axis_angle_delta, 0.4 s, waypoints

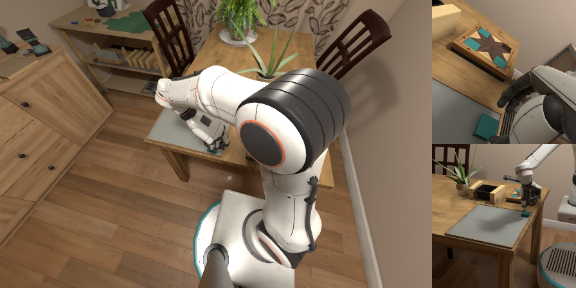R 361 292 82, 1 -1 -100, -8 -100 1, 55, tips 21 28 177, 34 105 178, 9 105 178, -14 57 94, -30 55 84. Base. Camera 6 177 668, 50 14 -85, 27 -96 0

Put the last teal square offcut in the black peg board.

position: -0.9 1.4 -0.8; rotation: 0.07 0.02 1.00 5.0; gripper: 5.5; thumb: 0.0 0.0 0.0; index: 0.0 0.0 0.0; middle: 0.0 0.0 0.0; ring: 0.0 0.0 0.0; little: 0.0 0.0 0.0
base: 0.0 0.0 0.0
